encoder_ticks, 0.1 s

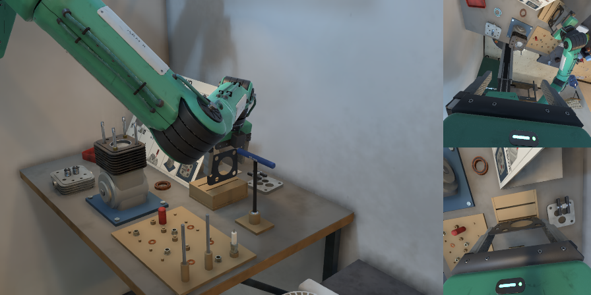R joints 23 38 -36 87 53 -78 128, 565 -303 101, 5 21 -98, 97 -24 0, 103. L joints 112 -3 -119 51 -27 103 -135, 604 -61 558, -55 -7 -83, -1 -100 9, 110. Torso joints 822. Base. Camera -348 -987 610, 74 56 -38, 60 -80 -1
2312,2486,1634,3034,2656,1157,3504,103,3317,2009,694,2623,1739,3217,512,110,822,0,0,2048

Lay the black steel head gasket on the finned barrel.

2339,2512,1645,3105,2693,1080,3496,101,3318,2010,694,2623,1739,3218,512,110,821,0,0,2048
